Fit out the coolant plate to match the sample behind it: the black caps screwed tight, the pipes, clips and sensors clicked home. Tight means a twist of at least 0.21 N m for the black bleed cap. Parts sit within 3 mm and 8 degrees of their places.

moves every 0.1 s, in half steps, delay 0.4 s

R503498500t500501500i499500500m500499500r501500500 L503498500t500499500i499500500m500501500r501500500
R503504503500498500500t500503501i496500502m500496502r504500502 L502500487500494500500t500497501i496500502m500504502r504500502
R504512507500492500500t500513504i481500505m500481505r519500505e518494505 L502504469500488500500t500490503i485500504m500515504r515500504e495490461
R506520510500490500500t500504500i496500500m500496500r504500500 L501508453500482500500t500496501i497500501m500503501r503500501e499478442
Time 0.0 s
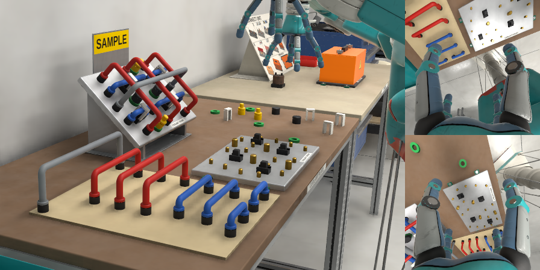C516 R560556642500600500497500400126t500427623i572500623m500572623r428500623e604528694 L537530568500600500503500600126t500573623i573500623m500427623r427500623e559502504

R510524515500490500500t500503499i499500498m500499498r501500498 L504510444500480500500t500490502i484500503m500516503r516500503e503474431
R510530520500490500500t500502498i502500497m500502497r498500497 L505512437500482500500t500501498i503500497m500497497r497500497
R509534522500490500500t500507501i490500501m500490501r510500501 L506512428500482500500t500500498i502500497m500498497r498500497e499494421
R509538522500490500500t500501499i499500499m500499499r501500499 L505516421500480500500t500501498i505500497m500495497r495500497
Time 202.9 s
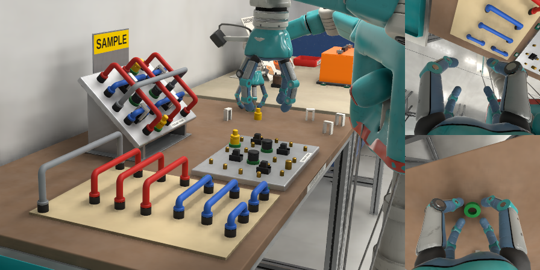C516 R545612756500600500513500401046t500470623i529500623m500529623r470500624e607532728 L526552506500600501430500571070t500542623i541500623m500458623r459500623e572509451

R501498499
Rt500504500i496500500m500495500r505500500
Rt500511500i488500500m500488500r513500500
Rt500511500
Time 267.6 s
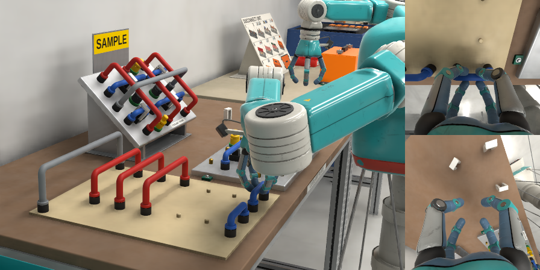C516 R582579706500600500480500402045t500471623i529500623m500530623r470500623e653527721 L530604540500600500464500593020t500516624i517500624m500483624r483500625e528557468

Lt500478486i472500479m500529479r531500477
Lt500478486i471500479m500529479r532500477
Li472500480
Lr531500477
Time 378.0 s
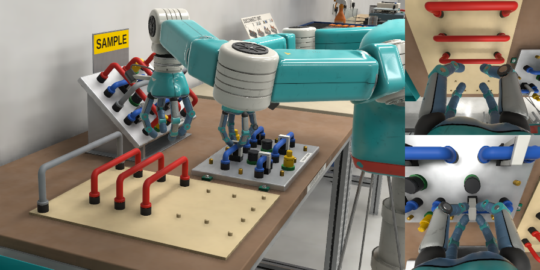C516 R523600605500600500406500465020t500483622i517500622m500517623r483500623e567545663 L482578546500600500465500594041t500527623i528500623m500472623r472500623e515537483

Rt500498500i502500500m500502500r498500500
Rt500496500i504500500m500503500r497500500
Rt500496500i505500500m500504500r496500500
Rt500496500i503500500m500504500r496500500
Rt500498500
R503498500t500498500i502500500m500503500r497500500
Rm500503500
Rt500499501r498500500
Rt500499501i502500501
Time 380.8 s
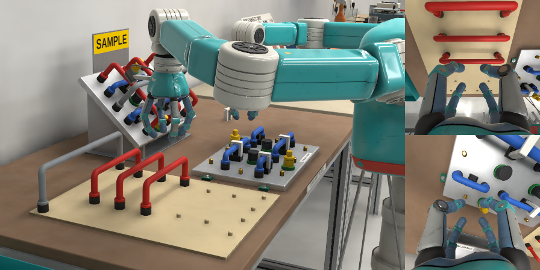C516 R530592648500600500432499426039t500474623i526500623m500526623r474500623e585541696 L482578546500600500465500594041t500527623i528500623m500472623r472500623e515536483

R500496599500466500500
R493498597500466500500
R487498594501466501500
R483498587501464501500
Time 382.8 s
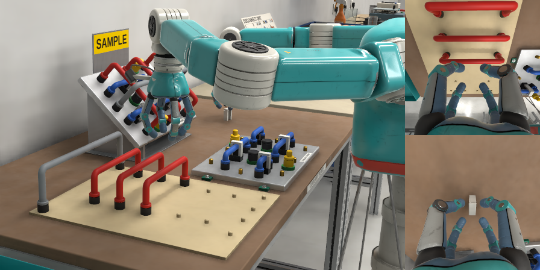C516 R523604721500600499521499402041t500473623i527500624m500527623r473500623e594546705 L482578546500600500465500594041t500527623i528500623m500472623r472500623e515536483

R503500500501504501500
R501502501501506501500t500505500i495500500m500496500r504500500
R501500501500504500500t500513500i487500500m500488500r512500500
R501498499r512500500
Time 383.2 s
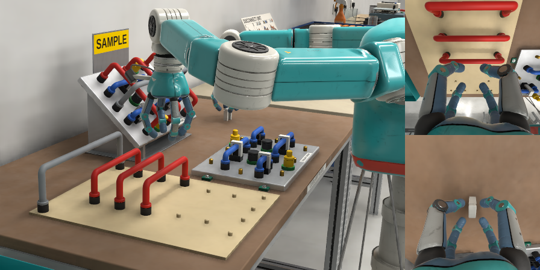C516 R523606721500600500521500402041t500473623i527500624m500527623r473500623e594547704 L482578546500600500465500594041t500527623i528500623m500472623r472500623e515536483

Rt500506500i493500500m500489500r511500500
Ri498500499m500494500
Rt500507497i490500495m500492496r508500496
Rt500516491i477500487m500481488r520500488
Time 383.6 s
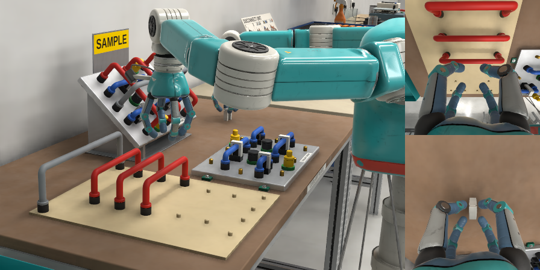C516 R523606721500600500519500402028t500480624i521500624m500522623r478500624e594547704 L482578546500600500465500594041t500527623i528500623m500472623r472500623e515536483

Rt500523486i468500479m500471479r529500479
Rt500520487i471500481m500474482r526500482
Rt500520488i471500481m500473482r526500482
Ri470500480m500472481r527500481
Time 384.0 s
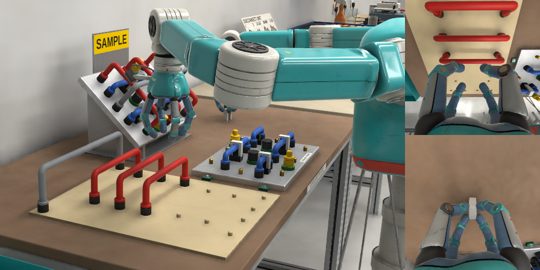C516 R523606721500600500519500402018t500485623i516500623m500516623r484500623e594547704 L482578546500600500465500594041t500527623i528500623m500472623r472500623e515536483

Rt500521487i469500479m500472480r528500480
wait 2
R501492499
R501486499
R500478500
R500470500
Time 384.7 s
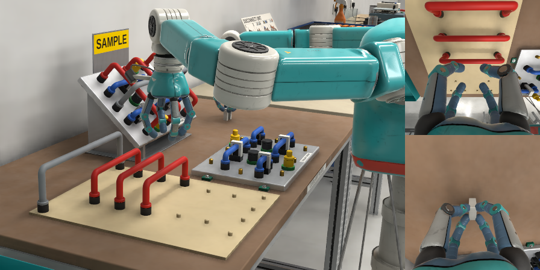C516 R523606721500600500519500402016t500486622i516500623m500515623r485500623e594547704 L482578546500600500465500594041t500527623i528500623m500472623r472500623e515536483

R500460500e501476504
R501454499500502500500
R504446499500512500500
R502442493500524500500
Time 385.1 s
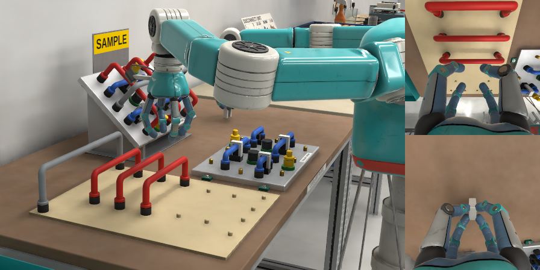C516 R523603721500600500519500402016t500486622i516500623m500515623r485500623e594545705 L482578546500600500465500594041t500527623i528500623m500472623r472500623e515536483

R509448476500532500500
R513460454500534500500
R518476439500536500500
R520488429500536500500
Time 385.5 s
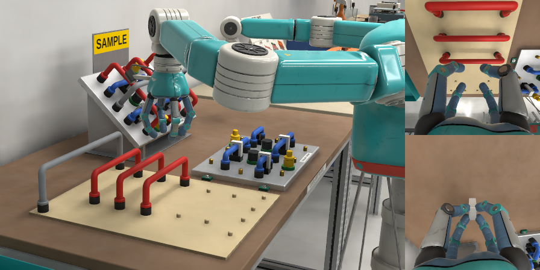C516 R523594721500600500513500401016t500486622i515500623m500515623r485500623e594541706 L482578546500600500465500594041t500527623i528500623m500472623r472500623e515537483

R520496423500536500500
R518498420499536499500e505496503
R516498419499536499500
R519496416499536501500
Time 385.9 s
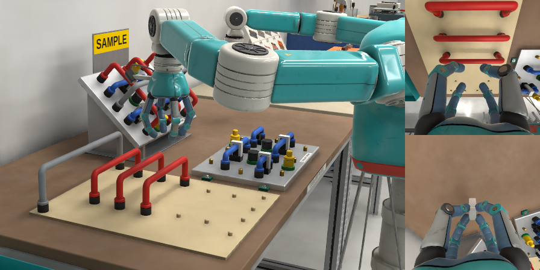C516 R526587711500600500487500401016t500486622i515500623m500515622r485500623e598537708 L482578546500600500465500594041t500527623i528500623m500472623r472500623e515537483

R522500416499536501500
R521496421500538500500
R522496419499538499500
R521494418500536500500
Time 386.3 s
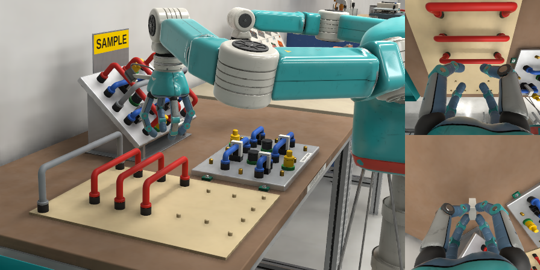C516 R530587691500600500459500409016t500486622i515500623m500515622r485500623e600537709 L482578546500600500465500594041t500527623i528500623m500472623r472500623e515536483

R519496422500536500500e478496484
R518496423500536500500t500520488i470499480m501472480r528499480
R517496426499536499500
R516494430497536500500i470499480m501472480r528499480
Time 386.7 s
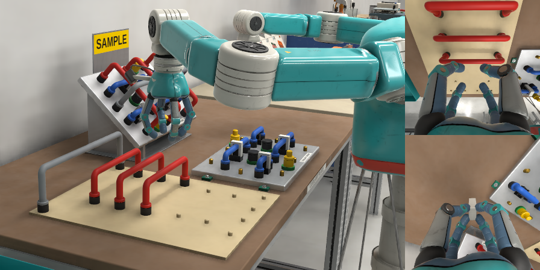C516 R533587676500600500438500421016t500486622i515500623m500515622r485500623e598538708 L482579546500600500465500594041t500527623i528500623m500472623r472500623e515536483

R515496436499536501500i470499480m501472480r528499480
R514496440500536500500i470499480m501472480r528499480
R513498448500532500500i470499480m501472480r528499480
R511500455500524500500i470499480m501472480r528499480
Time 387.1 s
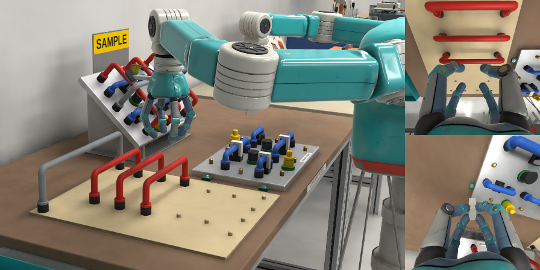C516 R537587658500600500418500443016t500486622i515500623m500515622r485500623e592538704 L482578546500600500465500594041t500527623i528500623m500472623r472500623e515537483

R511504467500512500500i470499480m501472480r528499480
R509508476i470499480m501472480r528499480
R505510485i470499480m501472480r528499480
R503508495i470499480m502472480r528499480
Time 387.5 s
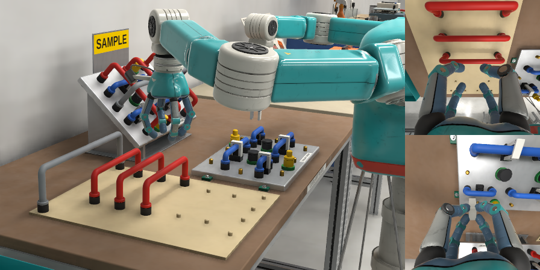C516 R539587648500600500408500462016t500486622i515500623m500515622r485500623e589538701 L482578546500600500465500594041t500527623i528500623m500472623r472500623e515537483

Ri470499480m502472480r528499480
R501498501i470499480m502472480r528499480
Ri471499480m502472480r528499480
Ri471499480m502472480r528499480
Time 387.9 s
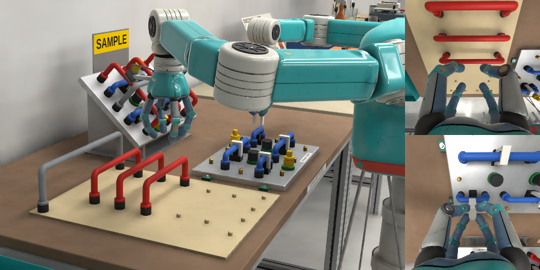C516 R540590643500600500406500465016t500486622i515500623m500515622r485500623e586540698 L482579546500600500465500594041t500527623i528500623m500472623r472500623e515537483

Ri471499480m502472480r528499480
Ri471499480m502472480r528499480
R501496499i470499480m502472480r528499480
R503498497i470499480m502472480r528499480
R503500497i470499480m502472480r528499480
R503500497i471499480m502472480r528499480
R501502499500502500500i471499480m502472480r528499480
R501504499i471499480m502472480r528499480
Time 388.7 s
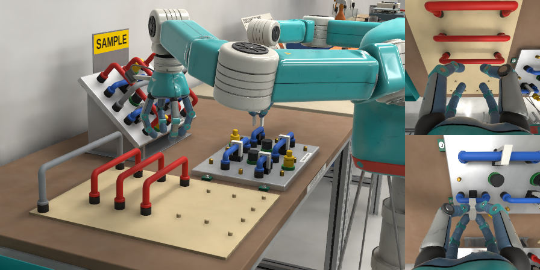C516 R540590643500600500407500465016t500486622i515500623m500515622r485500623e587540698 L482578546500600500465500594041t500527623i528500623m500472623r472500623e515537483

R501506499i471499480m502472480r528499480
R501508499i471499480m502472480r528499480
R501508499i470499480m502472480r528499480
R501508499i470498480m502472480r528498480
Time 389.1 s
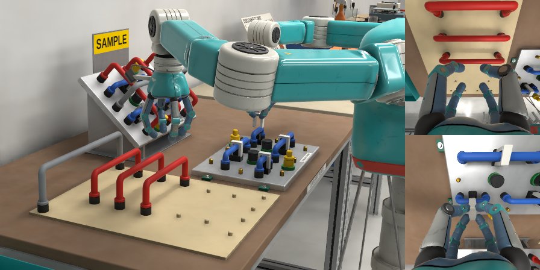C516 R540591643500600500406500465016t500486622i515500623m500515622r485500623e587541698 L482578546500600500465500594041t500527623i528500623m500472623r472500623e515537483

R501508499i471498480m502472480r528498480
R503508500i471498480m502472480r528498480
R503508500t501519488i471498480m502472480r528498480
R501508499i471498480m502472480r528498480
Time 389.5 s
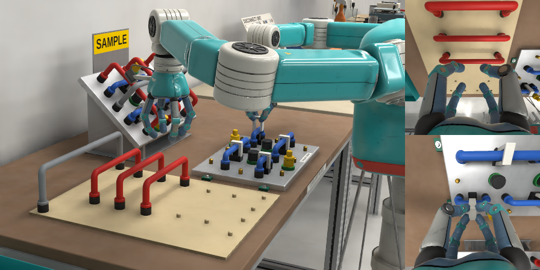C516 R540594643500600500406500465016t500486622i515500623m500515622r485500623e586542698 L482578546500600500465500594041t500527623i528500623m500472623r472500623e515537483

R500508497i470498480m502472480r528498480
R501506499i470498480m502471480r528498480
R503504500t501520488i470498479m502471479r528498479
R501502499t501520488i470498479m502471479r528498479
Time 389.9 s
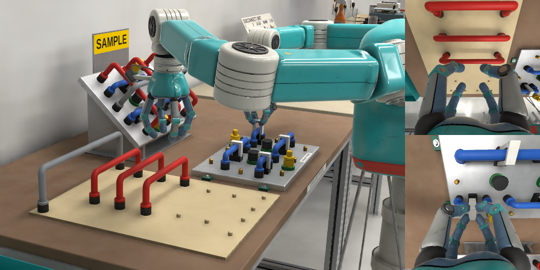C516 R540596643500600500406500465016t500486622i515500623m500515622r485500623e587544698 L482578546500600500465500594041t500527623i528500623m500472623r472500623e515537483

R500500500t501520488i470498479m502471479r528498479
Ri470498479m502471479r528498479
Ri470498480m502471480r528498480
Ri470498480m502471480r528498480
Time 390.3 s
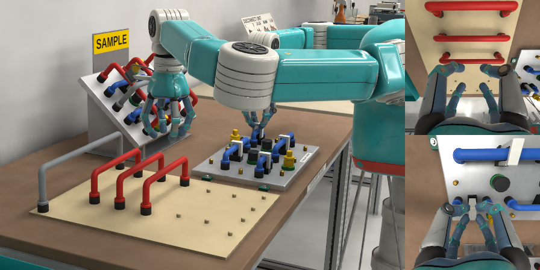C516 R540598643500600500406500465016t500486622i515500623m500515622r485500622e587545698 L482578546500600500465500594041t500527623i528500623m500472623r472500623e515537483

Ri470498480m502471480r528498480
Ri470498480m502471480r528498480
R501498499i470498480m503471480r528498480
Ri470498480m503472480r528498480
R503500497t501519489i470498480m503472480r528498480
R503502497t501519489i470498480m503472480r528498480
R501502499t501519489i470498480m503472480r528498480
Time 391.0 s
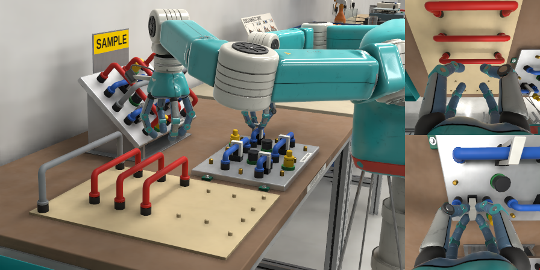C516 R540598643500600500406500465016t500486622i515500623m500515622r485500622e587545698 L482578546500600500465500594041t500527623i528500623m500472623r472500623e515537483

R501500499i471498480m503472480r528498480
R501500499i471498480m503472480r528498480
R503500500i471498480m503472480r528498480
R503500500i471498480m503472480r528498480
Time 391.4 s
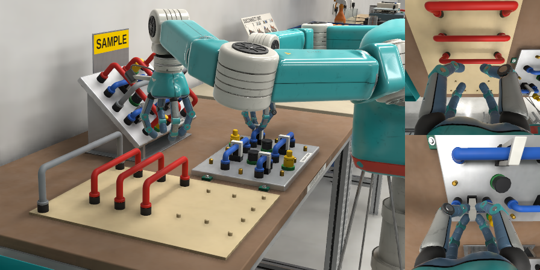C516 R540599643500600500406500465016t500486622i515500623m500515622r485500622e587545698 L482578546500600500465500594041t500527623i528500623m500472623r472500623e515537483

R503502500i471498480m503472480r527498480
R503504500t501519489i471498481m503472481r527498481
Rt501519489i471498481m503472481r527498481
R503506500i471498480m503472480r528498480
